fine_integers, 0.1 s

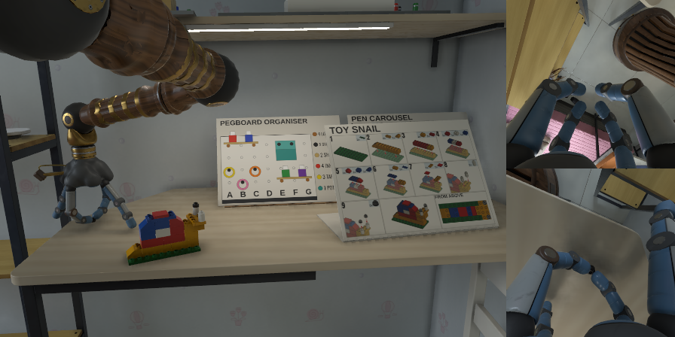R 633 116 15, 0 0 -100, 98 -17 0, 9, tips 0 -14 162, 129 0 171, 0 15 162, -131 0 169. L 387 428 294, 0 0 -100, 0 -100 0, 30, tips 0 25 178, 25 0 178, 0 -25 178, -25 0 178. Camera -227 -487 374, 96 17 -23, 17 -99 -2
63266,11555,1548,-24058,-20162,-17,928,0,-1402,16215,12928,4,17083,42,1487,16181,-13105,-20,16876,38658,42828,29446,-31393,69,-17,2960,0,2451,17847,2472,2,17833,0,-2469,17833,-2474,3,17838

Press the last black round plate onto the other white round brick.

63014,10519,4951,-24056,-20155,8,0,0,-1235,16032,13315,4,16794,31,1091,15932,-12305,-20,17376,38620,42825,29465,-31391,72,-25,2989,0,2455,17846,2507,-5,17849,0,-2506,17849,-2508,-4,17854
